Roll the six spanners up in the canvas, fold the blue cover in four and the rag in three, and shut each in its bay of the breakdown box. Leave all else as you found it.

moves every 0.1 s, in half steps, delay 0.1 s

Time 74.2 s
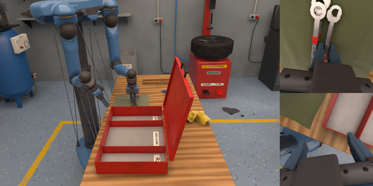C528 R435677560539589522550499413094e375654612 L478708614500600501400500505015e443655686

L502480503
L509460505
L528452516
L546452527
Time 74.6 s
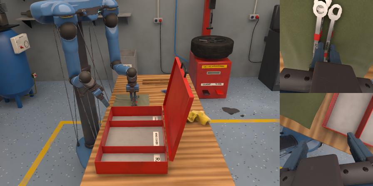C528 R435677560539589522550499413094e375654612 L479704615500600501400500505015e443655685

L563462542
L573472555
L578482561
L578488561
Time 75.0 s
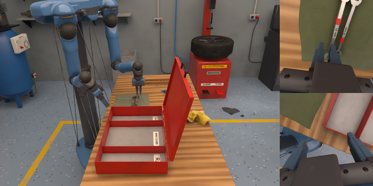C528 R435677560539589522550499413094e375654612 L492695624500600501400500505015e445655685

L577492559
L577494559502500499505
L576496562
L578496564502500499503
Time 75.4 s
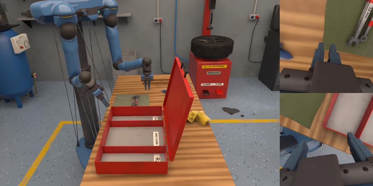C528 R435677560539589522550499413094e375654612 L510693638500600501400500505015e449654685

L577498567
L576500568
L574500569
L574498569502498499503
